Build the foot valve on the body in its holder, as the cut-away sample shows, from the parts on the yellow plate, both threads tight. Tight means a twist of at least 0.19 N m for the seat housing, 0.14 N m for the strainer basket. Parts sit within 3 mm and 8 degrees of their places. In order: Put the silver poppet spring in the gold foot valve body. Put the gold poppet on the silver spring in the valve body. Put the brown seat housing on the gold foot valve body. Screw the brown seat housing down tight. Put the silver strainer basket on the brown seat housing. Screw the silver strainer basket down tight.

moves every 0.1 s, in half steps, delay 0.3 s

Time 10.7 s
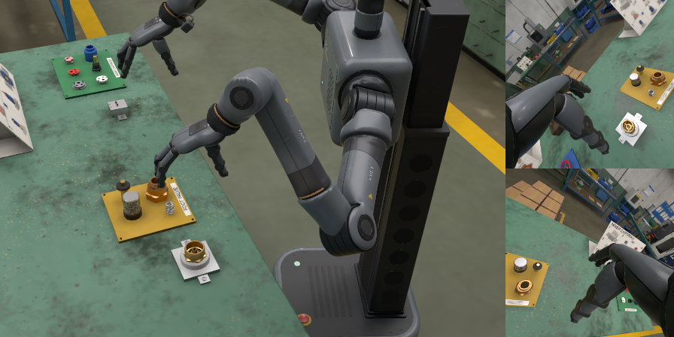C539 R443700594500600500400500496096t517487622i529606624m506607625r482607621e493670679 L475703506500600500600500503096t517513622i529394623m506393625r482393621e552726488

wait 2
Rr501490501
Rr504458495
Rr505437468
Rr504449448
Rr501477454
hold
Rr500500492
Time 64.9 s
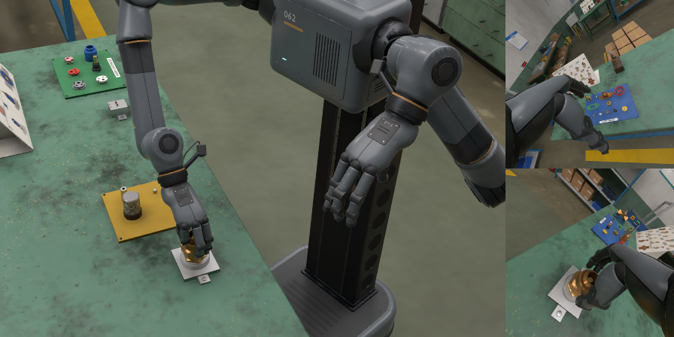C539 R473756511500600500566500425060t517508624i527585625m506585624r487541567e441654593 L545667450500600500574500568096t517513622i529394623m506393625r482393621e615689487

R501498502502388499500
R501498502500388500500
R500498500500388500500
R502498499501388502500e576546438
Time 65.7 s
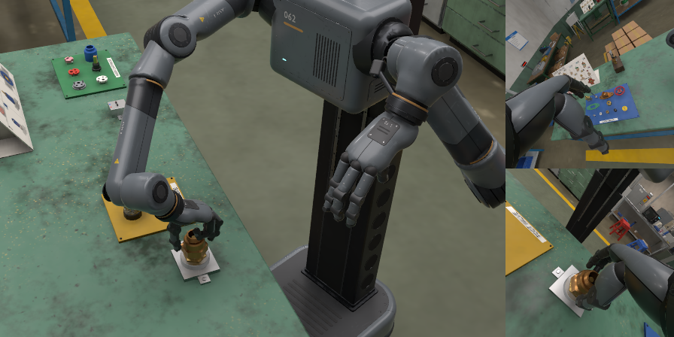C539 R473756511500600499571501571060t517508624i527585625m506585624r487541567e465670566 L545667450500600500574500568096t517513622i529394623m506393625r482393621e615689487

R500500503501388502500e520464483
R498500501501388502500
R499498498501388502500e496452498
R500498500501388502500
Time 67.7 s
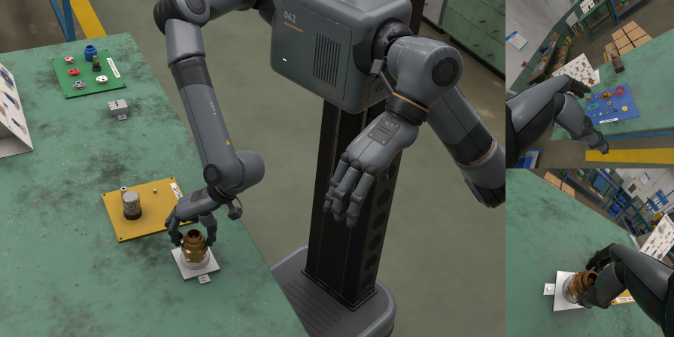C539 R473756511500600500401500510045t517515624i526577625m506576624r487541567e467648565 L545666449500600500574500568096t517513622i529394623m506393625r482393621e615689487

R498498501t502523494i499490498m500490497r500500497
Rt502525494i499487498m500488497r500500497
R496498501500504500500r500500497
R496500501500514500500r500500497
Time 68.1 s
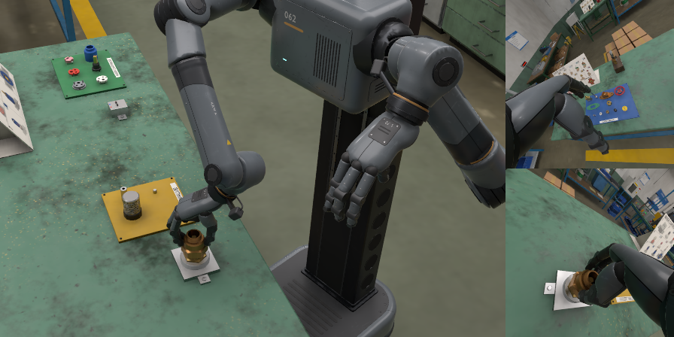C539 R473756510500600500401500510039t517520623i526575624m506575624r487541564e467648564 L545666449500600500573500568096t517513622i529394623m506393625r482393621e615689487

R497500502500530500500t502523494i499490498m500489497r500500497
R497500502500550500500t502521495i499491498m500491497
R497502502500572500500t502518496i499493499m500492498r500501498
R497502502500594500500t502517497m500493498r500501498 L497500502
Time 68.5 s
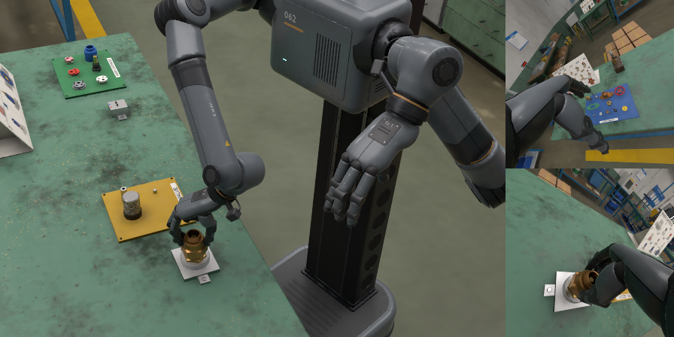C539 R473756511500600500402500521038t516519623i526574624m506574624r487541560e467650564 L545666449500600500573500568096t517513622i529394623m506393625r482393621e615689487

R497502502500606500500t503516497i500494499
R498502504500608500500r500501499 L498500501
R498502504500610500500
R498502501500610500500
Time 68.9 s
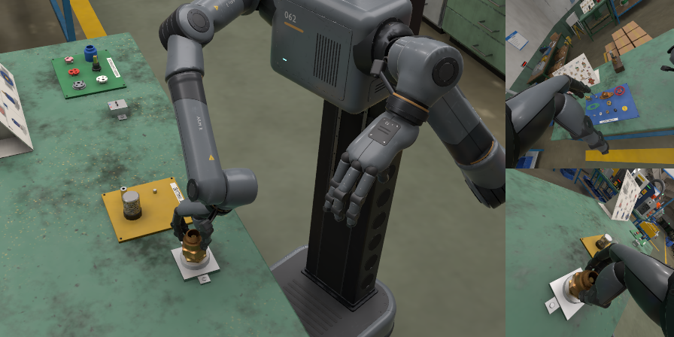C539 R473756511500600500434500575039t516518623i526574625m506574624r487542557e470661562 L545667450500600500573500568096t517513622i529394623m506393625r482393621e615689487

R498502501500610500500
R498504504500610500500t503518497i499493499
R498502504500610500500
R497502502500610500500
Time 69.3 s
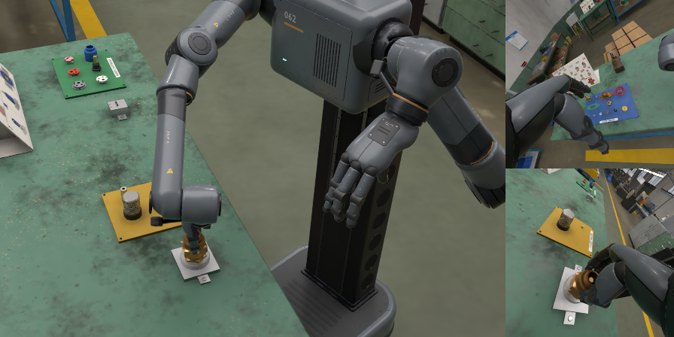C539 R473756511499600500508500600039t516519623i526574624m506574624r486542557e471673563 L545667449500600500574500568096t517513622i529394623m506393625r482393621e615689487

R497502502499610498500
R497502502499612498500 L500498503
R498502501499612498500
R498502501500610500500
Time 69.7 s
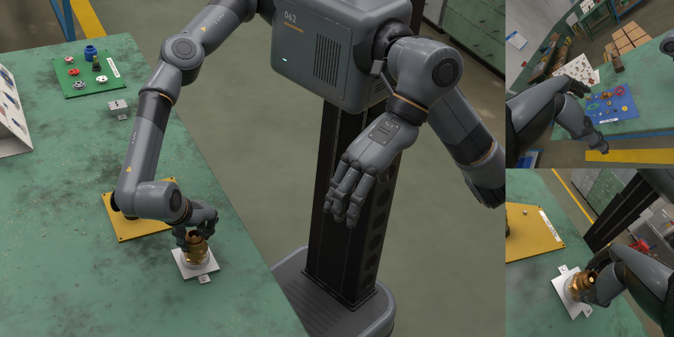C539 R473756511499600501578500563039t516519623i526574625m506575624r486542557e460678572 L545667449500600500574500568096t517513622i529394623m506393625r482393621e615689487

R498502501500610500500e433486595
R498502501498610501500
R498502501498610501500t502516497
R498504501497610500500
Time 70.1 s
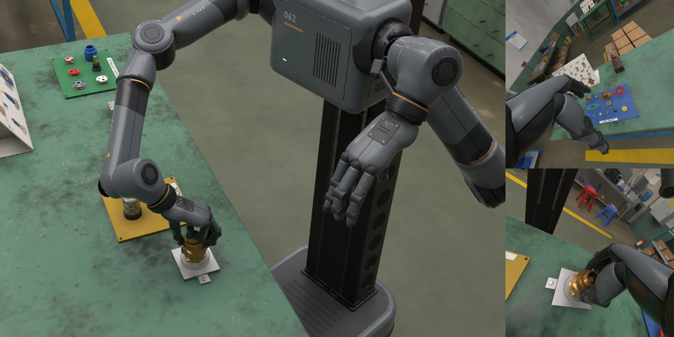C539 R473756511500600501597500477039t517520624i526575625m506575624r486542557e445677590 L545666450500600500574500568096t517513622i529394623m506393625r482393621e615689487

R498504501497602500500 L499500498
R500504500499582498500
R502504499500564500500
R503504498500558500500
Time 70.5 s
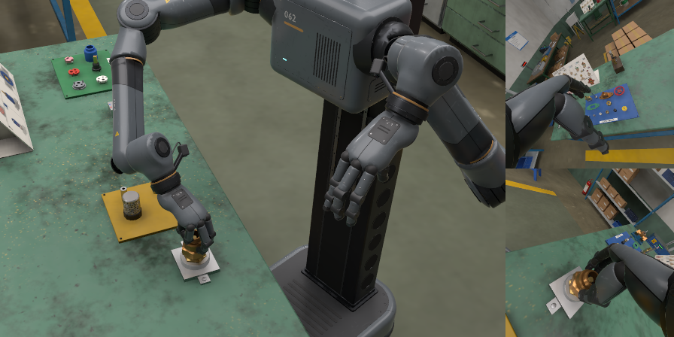C539 R473756511500600500555500417039t517520624i526575625m506575624r486542557e437668603 L545666450500600500574500568096t517513622i529394623m506393625r482393621e615689487

R504504499502548499500
R500502500502536499500
R498502501500530500500
R498502501501528502500
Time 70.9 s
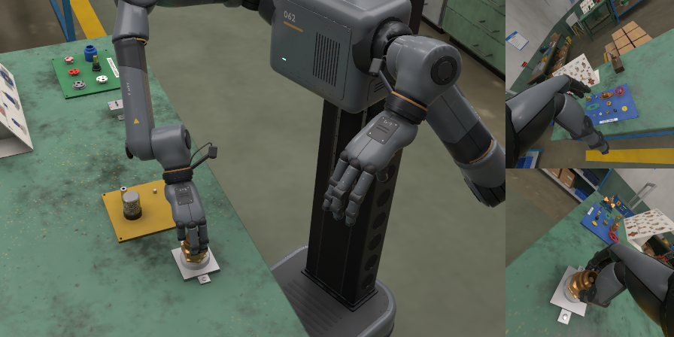C539 R474756511501600500523499403039t516519624i526574625m506574624r486542557e443646591 L545666450500600500574500568096t517513622i529394623m506393625r482393621e615689487

R497502500501528502500
R498500497500526500500e533482471
R500500497500526500500e503498498
R497502500500528503500e498502501
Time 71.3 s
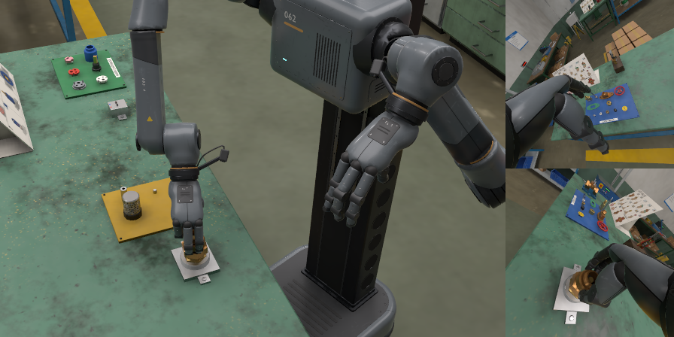C539 R473756511501600500502500400039t517519624i526574625m506574624r486542557e455634579 L545666450500600500574500568096t517513622i529394623m506393625r482393621e615689487

R497502500500540503500
R500502497500566500500e556482455
R500502497500588500500
R498502497501594502500e568492451
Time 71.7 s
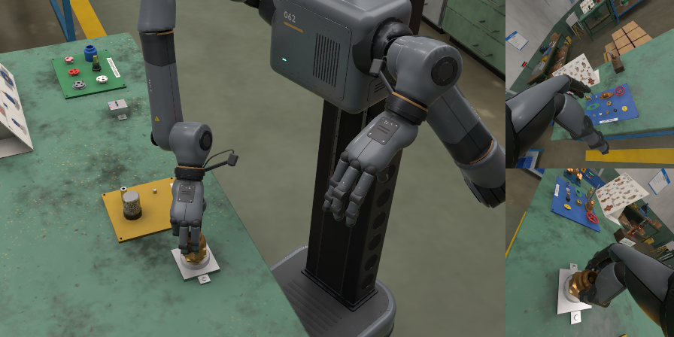C539 R473756511501600500479500402039t517519624i526574625m506574624r486542557e458632577 L545666450500600500574500568096t517513622i529394623m506393625r482393621e615689487

R498502497500596503500e529518472
R496502498500600503500e483552490
R497502500501604502500t504516497i500494499m500495499e455582503
R497502502503594500500e459586505
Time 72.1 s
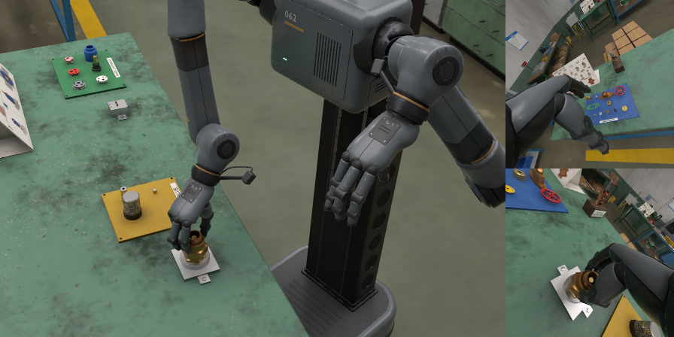C539 R473756510501600499423500436039t516518624i526573625m506573624r486542557e469631568 L546666450500600500574500568096t517513622i529394623m506393625r482393621e615689487

R497502502503576500500
R498502501501550502500
R498502501500530500500t502518497
R497502500500516500500
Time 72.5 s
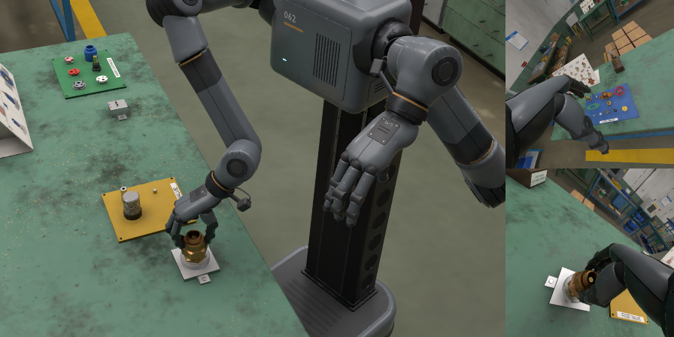C539 R473756511500600500400500498039t518518624i526574625m506573624r486542557e463646568 L545666450500600500573500568096t517513622i529394623m506393625r482393621e615689487

R496502501500506500500
hold
L497500500
Rt501514497i500495499m500496499
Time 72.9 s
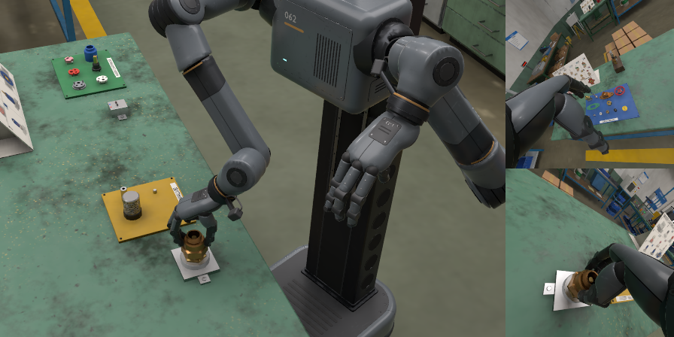C539 R473756511500600500401500512039t518518624i526574625m506573624r486542557e464649567 L545666450500600500573500568096t517513622i529394623m506393625r482393621e615689487

R496502501500498500500t501506500i500498500m500498500
R496500501500496500500t500499500i500501500m500501500
R497500500500492500500t500499500
R499500498500486500500t500499500i500502500m500503500 L501500502
R500500500499472498500t500499500i500503500m500503500 L501500502
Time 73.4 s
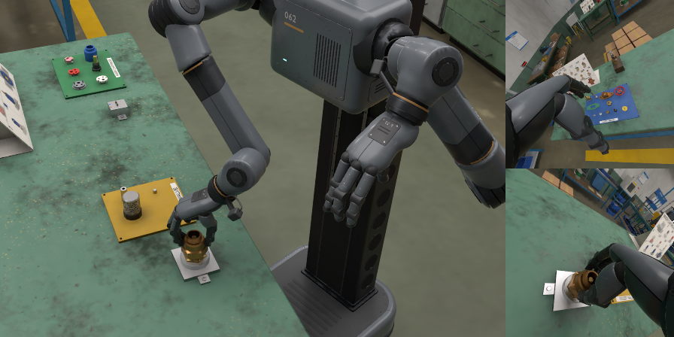C539 R473756511500600500401500511041t518516624i526574625m506573624r486542557e463648567 L545666449500600500574500568096t517513622i529394623m506393625r482393621e615689486

R500498500499454498500t500497500i500505500m500505500
R500498500500428500500t499493499i501508500m500509500r500499505e466482532
R500498500500404500500t499493499i501507500r500498506e439498556
R501500502499392498500t499496500r500498507
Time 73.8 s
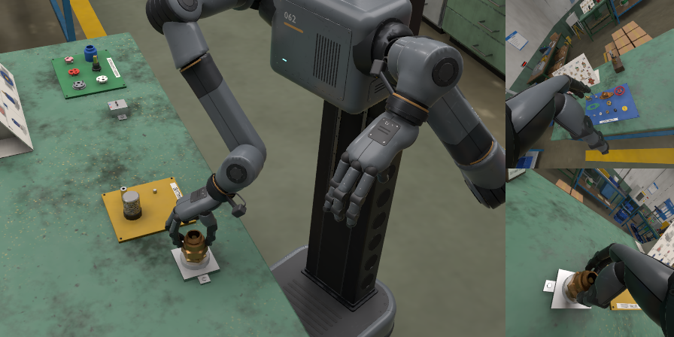C539 R473756511500600500400500490047t518514624i526577625m506577624r486542557e461646569 L545667449500600500574500568096t517513622i529394623m506393625r482393621e615689487

R501500502499388498500t499500500r500499505
R503500500499390498500r500500504e463482554
R502500499499390498500t500501500
R503500500499388498500
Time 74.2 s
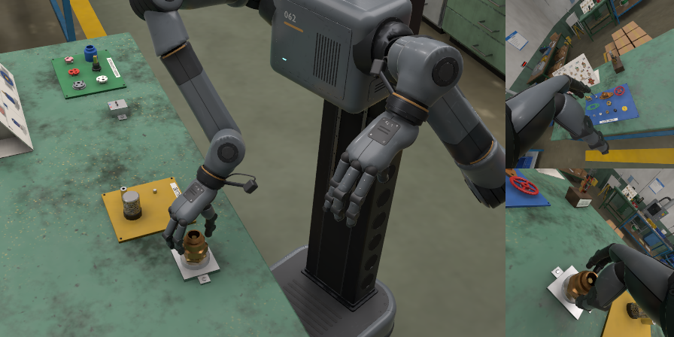C539 R473756510500600500434500425060t517508623i527584625m506584624r487540564e450644581 L545666450500600500574500568096t517513622i529394623m506393625r482393621e615689487

R500500503499388498500
R498500504500390497500
R495500504500388497500
R497500502500388497500
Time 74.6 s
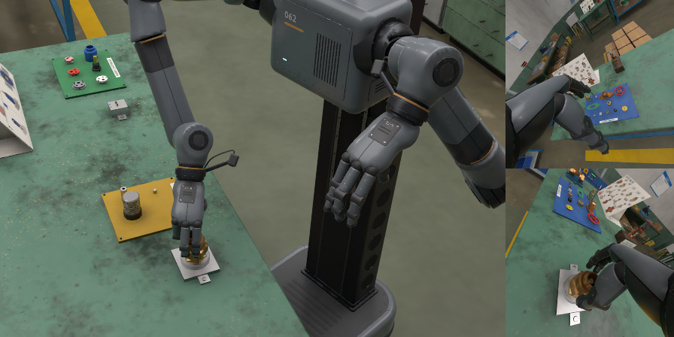C539 R474756510500600500509500400059t517509623i527584625m506584624r487540567e443645592 L545666450500600500574500568096t517513622i529394623m506393625r482393621e615689487

R498500501500390500500e506552478
R499500498500390500500
R499500498502388499500
R500498497502390499500
